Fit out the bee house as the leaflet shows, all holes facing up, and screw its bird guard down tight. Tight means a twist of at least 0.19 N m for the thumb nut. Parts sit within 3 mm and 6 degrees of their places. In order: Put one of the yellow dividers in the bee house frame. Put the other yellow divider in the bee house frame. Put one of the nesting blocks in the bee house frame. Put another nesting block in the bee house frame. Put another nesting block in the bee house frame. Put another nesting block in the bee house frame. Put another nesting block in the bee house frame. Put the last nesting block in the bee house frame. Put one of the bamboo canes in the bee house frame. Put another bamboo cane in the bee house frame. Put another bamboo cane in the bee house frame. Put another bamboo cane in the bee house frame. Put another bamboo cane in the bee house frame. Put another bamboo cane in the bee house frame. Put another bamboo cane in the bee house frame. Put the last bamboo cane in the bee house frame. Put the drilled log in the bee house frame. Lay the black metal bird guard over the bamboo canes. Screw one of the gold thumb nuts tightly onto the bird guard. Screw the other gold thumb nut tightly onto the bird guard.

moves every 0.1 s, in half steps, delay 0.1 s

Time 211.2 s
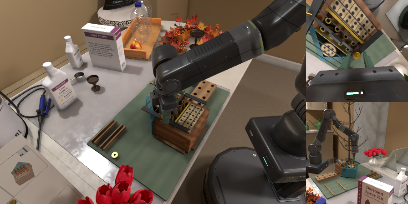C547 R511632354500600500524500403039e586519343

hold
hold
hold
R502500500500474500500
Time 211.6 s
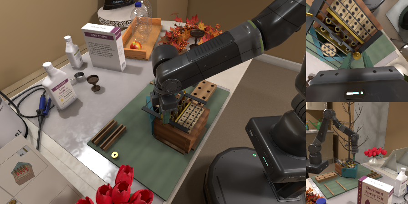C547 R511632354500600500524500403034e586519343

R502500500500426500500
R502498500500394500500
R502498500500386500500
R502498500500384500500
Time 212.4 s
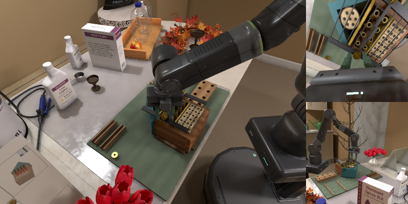C547 R511632354500600500599500513034e585519343

R502500500500384500500
R502498500500384500500
R502498500500384500500
R502498500500384500500
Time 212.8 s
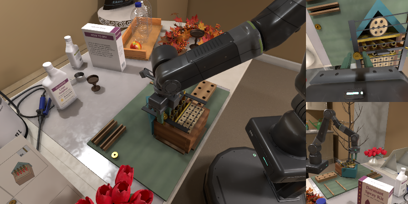C547 R511632354500600500543500590034e585519343

R502498500500384500500
R502498500500384500500
R502498500500384500500
R502498500500384500500
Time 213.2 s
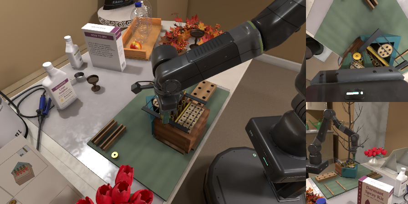C547 R511632354500600500468500595034e585519343

R502498500500384500500
R502498500500412500466
R502500500500458500500
hold
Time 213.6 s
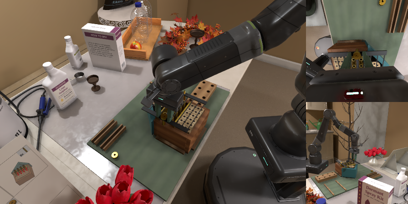C547 R511632354500600500413500549031e585519343

hold
R502498500
hold
R502498500500526500500
R502498500500570500500
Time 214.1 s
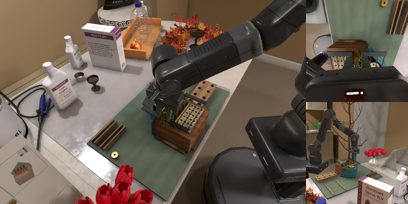C547 R511632354500600500414500551025e585519343

R502498500500602500500
R502498500500612500500
R502498500500612500500
R502498500500612500500
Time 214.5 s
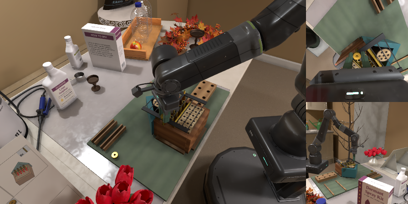C547 R511632354500600500482500598025e585519343

R502498500500612500500
R502498500500612500500
R502498500500612500500
R502498500500614500500
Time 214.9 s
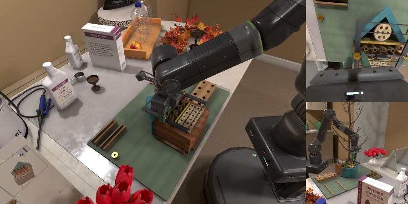C547 R511632354500600500553500585025e585519343

R502498500500614500500
R502498500500614500500
R502498500500612500500
R502498500500612500500
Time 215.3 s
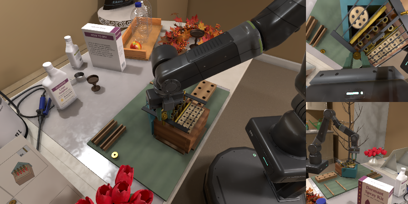C547 R511632354500600500599500515024e585519343

R502498500500596500500
R502498500500564500500
R502498500500538500500
R502498500500526500500
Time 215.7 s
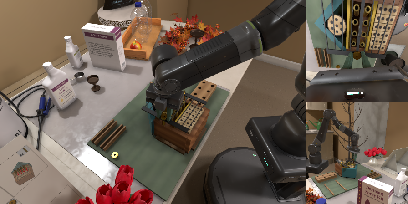C547 R511632354500600500590499457025e585519343

R502498500500520500500
R502498500500516500500
R502498500500512500500
R502498500500508502500
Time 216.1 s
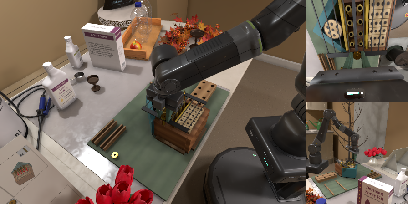C547 R511632354501600500582499443024e585519343

hold
hold
R502498500500540500500
R502498500500580500500
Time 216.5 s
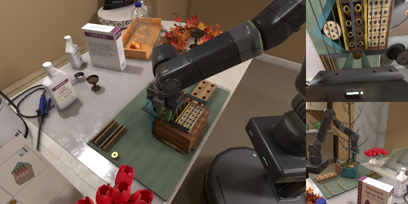C547 R511632354500600500575500434025e585519343

R502498500500586500500
R502498500500570500500
R502498500500546500500
R502500500500526500500
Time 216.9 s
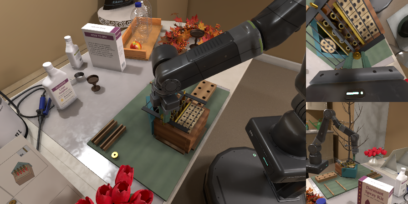C547 R511632354500600499533499405025e585519343

hold
hold
hold
R502498500502500500516
hold
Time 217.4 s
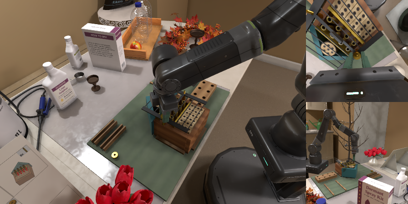C547 R511632354500600500528500404025e585519343

R502500500500500500500
hold
R502498500
hold
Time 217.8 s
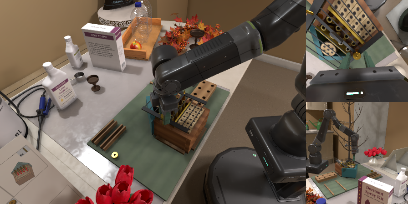C547 R511632354500600500528500404041e585519343

R502490500500498500500
R500478500500496500500
R492470496500482500500
R480468489500460500500
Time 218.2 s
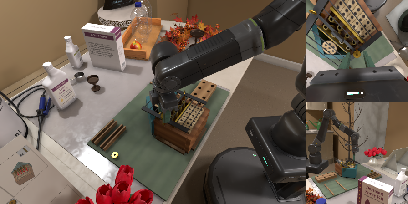C547 R510629354500600500531500405041e586519343

R469478485500440500500
R461492483500424500500
R457504480500414500500
R457510478500412500500
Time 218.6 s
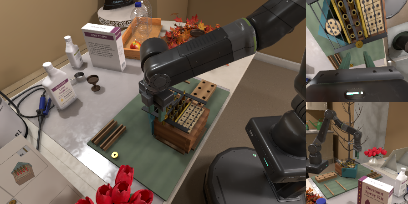C547 R501626350500600500578500437041e581522341

R457514478500412500500
R455514480498412500500
R455512480498412502500
R457512480500412502500
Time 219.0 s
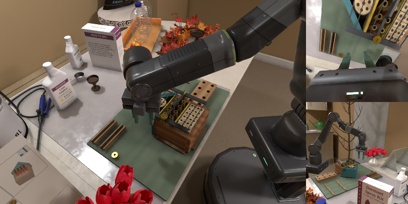C547 R492629346501600500600499490041e575526340

R457514478500410500500
R455514480500410500500
R455514480500412500500
R457512480500412500500
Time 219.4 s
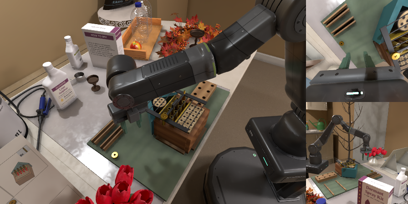C547 R482632342500600500584499555041e566532337

R455514480500412502500
R455514480498412502500
R455518478500414500500
R457528478500416500500
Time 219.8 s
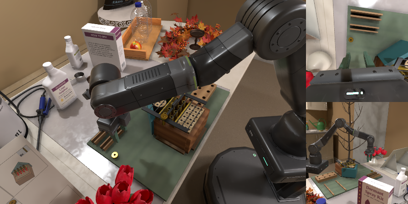C547 R470636337500600500524500597041e556542334

R465546483500428500500
R474564491500448502500
R486574496500470502500
R496570498
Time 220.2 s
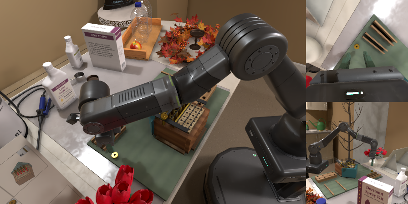C547 R464649335500600500483500599041e548552332

R502554500
R502536500
R502520500500500500500
hold
